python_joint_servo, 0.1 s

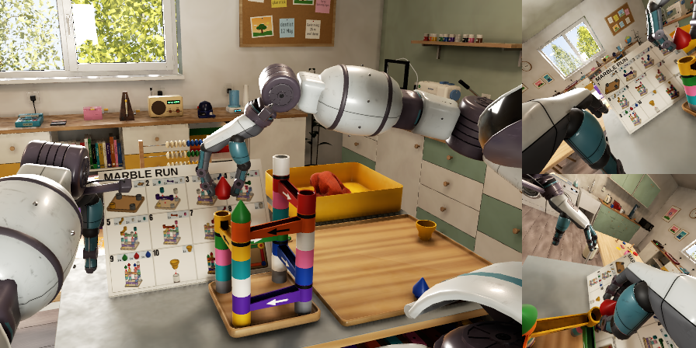R joints 142 18 -86 84 89 -66 25, 812 158 266, 0 0 -100, 71 71 0, 29, tips 22 34 153, 33 83 154, 9 83 154. L joints 116 74 -63 101 81 -59 12, 807 445 205, 20 -6 -98, -94 26 -21, 119, tips 22 14 152, 30 -130 154, 6 -130 154. Torso joints 272. Camera -97 578 604, 83 -47 -29, -49 -87 1
right.servo_j([2.470, 0.318, -1.496, 1.472, 1.550, -1.151, 0.429])
right.gripper.move(0.029)
right.move_thumb(0.022, 0.034, 0.153)
right.move_index(0.033, 0.083, 0.154)
right.move_middle(0.009, 0.083, 0.154)
left.servo_j([2.027, 1.286, -1.095, 1.755, 1.411, -1.036, 0.211])
left.gripper.move(0.119)
left.move_thumb(0.022, 0.014, 0.152)
left.move_index(0.030, -0.130, 0.154)
left.move_middle(0.006, -0.130, 0.154)
torso.move(0.272)

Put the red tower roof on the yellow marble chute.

right.servo_j([2.461, 0.318, -1.500, 1.482, 1.538, -1.143, 0.440])
right.gripper.move(0.013)
right.move_thumb(0.023, 0.047, 0.149)
right.move_index(0.032, 0.076, 0.153)
right.move_middle(0.009, 0.077, 0.152)
